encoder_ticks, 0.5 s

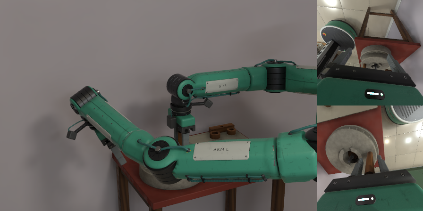R joints 82 9 -81 77 -99 96 7, 633 35 141, 0 0 -100, -87 50 0, 44. L joints 76 18 -51 41 -100 108 -103, 761 209 156, -23 -35 -91, 82 -57 1, 110. Torso joints 527. Camera -266 1311 921, 57 -73 -38, -80 -60 -3
2986,2156,1126,2928,918,3137,2126,44,2918,2253,1464,2515,905,3274,871,110,527

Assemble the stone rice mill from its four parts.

3029,2156,1151,2929,952,3178,2127,44,2917,2254,1464,2515,906,3274,871,110,527
